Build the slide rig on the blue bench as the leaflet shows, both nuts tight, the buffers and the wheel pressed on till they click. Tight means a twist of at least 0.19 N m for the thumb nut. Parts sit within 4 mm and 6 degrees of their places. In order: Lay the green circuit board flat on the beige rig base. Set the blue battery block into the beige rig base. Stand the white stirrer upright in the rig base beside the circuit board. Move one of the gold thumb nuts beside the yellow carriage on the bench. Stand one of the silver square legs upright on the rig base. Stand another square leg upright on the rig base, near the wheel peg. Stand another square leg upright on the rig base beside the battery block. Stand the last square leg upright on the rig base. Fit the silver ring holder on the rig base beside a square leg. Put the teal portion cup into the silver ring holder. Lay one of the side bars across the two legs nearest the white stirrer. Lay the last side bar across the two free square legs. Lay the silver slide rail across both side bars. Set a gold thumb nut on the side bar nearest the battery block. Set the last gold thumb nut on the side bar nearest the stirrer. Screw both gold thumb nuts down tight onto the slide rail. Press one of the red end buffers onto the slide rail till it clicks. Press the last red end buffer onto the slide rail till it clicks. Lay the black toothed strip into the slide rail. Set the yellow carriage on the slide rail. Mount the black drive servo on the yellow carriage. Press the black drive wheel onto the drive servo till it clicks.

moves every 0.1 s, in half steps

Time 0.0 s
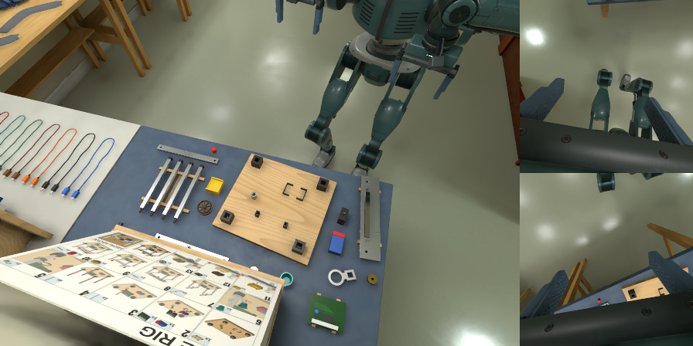C559 R520622448500600501583501444110e493579517 L595637397501600500418500557110e669594387

hold
B503500500
B510499500
B520497501
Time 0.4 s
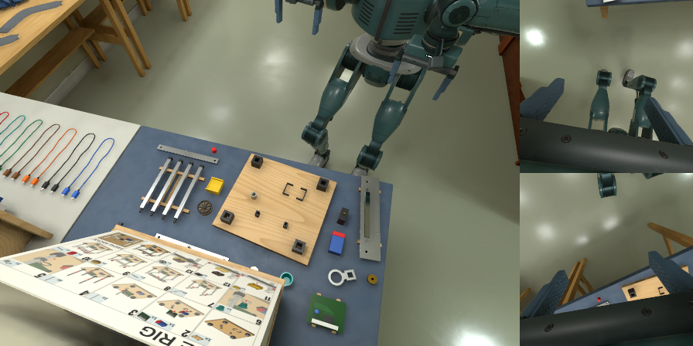C559 R519622446500600501583501444110e492579516 L594637395500600500418500557110e668594386

B531496501
B541495501
B549494501
B556493502
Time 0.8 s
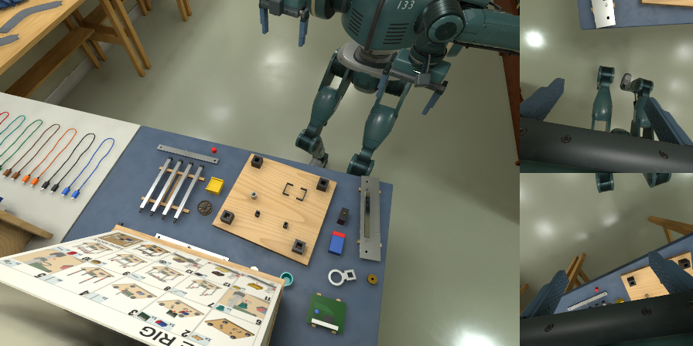C559 R507622432500600501583501444110e481579504 L582637381500600500417500556110e658594374

B561493502
B565492502
B568492501
B569492502
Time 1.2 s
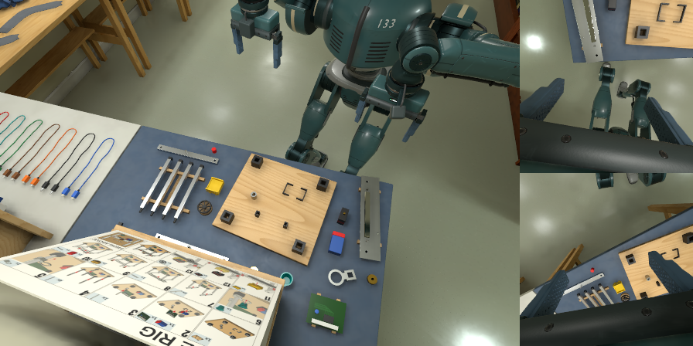C559 R489622411500600501583501445110e464579482 L564637360501600500417500556110e640594354

B570492502
B568492502
B563492501
B558493502
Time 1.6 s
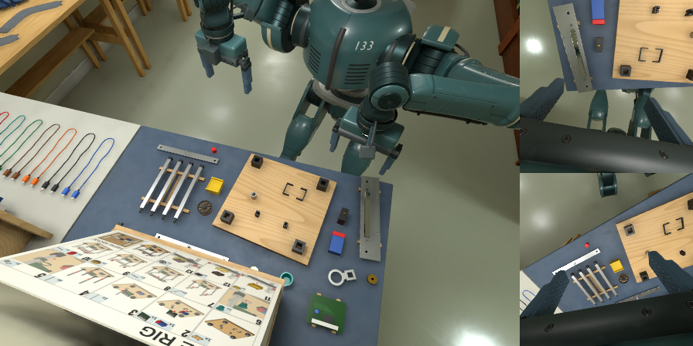C559 R470622388500600501584501445110e445579460 L546637338501600501417500555110e622594332

B550494502
B542495501
B534495500
B525497501
